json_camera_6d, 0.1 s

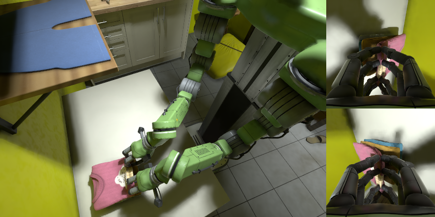R -143 226 655, -58 61 54, 76 17 63, 0, tips 18 -8 145, 18 7 144, -18 9 144, -18 -7 144. L -114 309 600, -60 54 58, -74 -11 -66, 0, tips 18 9 145, 18 -6 143, -18 -7 144, -18 9 145. Base. Camera 792, 2 -55 -84
{"right": {"position": [-0.143, 0.226, 0.655], "rotation": [-0.294, -0.777, 0.557, 0.758, 0.166, 0.631], "gripper": 0.000, "thumb": [0.018, -0.008, 0.145], "index": [0.018, 0.007, 0.144], "middle": [-0.018, 0.009, 0.144], "ring": [-0.018, -0.007, 0.144]}, "left": {"position": [-0.114, 0.309, 0.600], "rotation": [0.294, 0.832, -0.471, -0.740, -0.113, -0.663], "gripper": 0.000, "thumb": [0.018, 0.009, 0.145], "index": [0.018, -0.006, 0.143], "middle": [-0.018, -0.007, 0.144], "ring": [-0.018, 0.009, 0.145]}, "base": [0.000, 0.000, 0.000]}

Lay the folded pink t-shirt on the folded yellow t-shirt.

{"right": {"position": [-0.133, 0.235, 0.677], "rotation": [-0.292, -0.775, 0.560, 0.774, 0.152, 0.614], "gripper": 0.000, "thumb": [0.018, 0.017, 0.129], "index": [0.018, -0.028, 0.120], "middle": [-0.018, -0.027, 0.119], "ring": [-0.018, 0.028, 0.120]}, "left": {"position": [-0.104, 0.319, 0.621], "rotation": [0.295, 0.831, -0.472, -0.751, -0.104, -0.652], "gripper": 0.000, "thumb": [0.018, -0.017, 0.129], "index": [0.018, 0.027, 0.121], "middle": [-0.018, 0.028, 0.119], "ring": [-0.018, -0.027, 0.120]}, "base": [0.000, 0.000, 0.000]}
